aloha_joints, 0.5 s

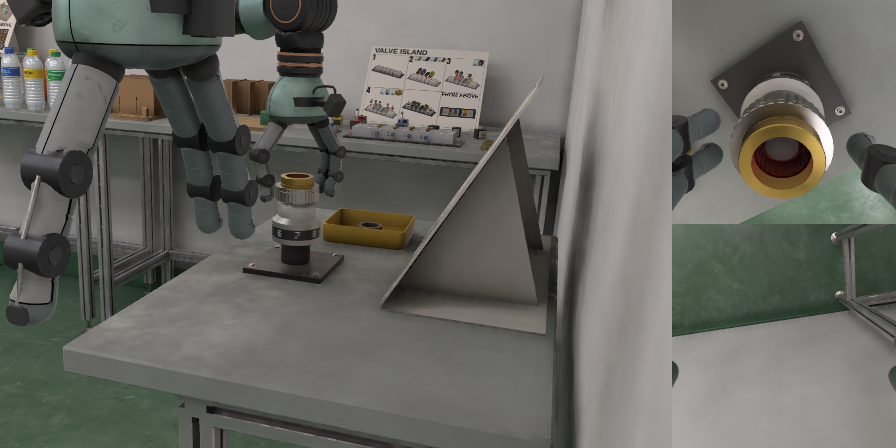R joints 27 0 87 0 -114 -90, 545 -237 1063, 0 0 -100, 0 100 0, 126, tips 0 -75 146, 12 74 147, -12 74 147. L joints -12 23 113 23 -99 70, 355 326 963, 0 0 -100, -48 -88 0, 76, tips 0 47 145, 12 -46 147, -12 -46 146. Torso joints 921. Base. Camera 761 -515 1170, -37 89 -27, 92 39 4
[-0.211, 0.402, 1.972, 0.396, -1.725, 1.224, 0.60, 0.000, 0.047, 0.145, 0.012, -0.046, 0.147, -0.012, -0.046, 0.146, 0.471, 0.000, 1.517, -0.002, -1.988, -1.572, 1.00, 0.000, -0.075, 0.146, 0.012, 0.074, 0.147, -0.012, 0.074, 0.147, 0.921, 0.000, 0.000, 0.000]

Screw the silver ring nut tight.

[-0.208, 0.400, 1.966, 0.394, -1.725, 2.196, 0.60, 0.000, 0.048, 0.145, 0.012, -0.046, 0.147, -0.012, -0.046, 0.146, 0.471, 0.000, 1.517, -0.001, -1.988, -1.572, 1.00, 0.000, -0.075, 0.146, 0.012, 0.074, 0.147, -0.012, 0.074, 0.147, 0.921, 0.000, 0.000, 0.000]
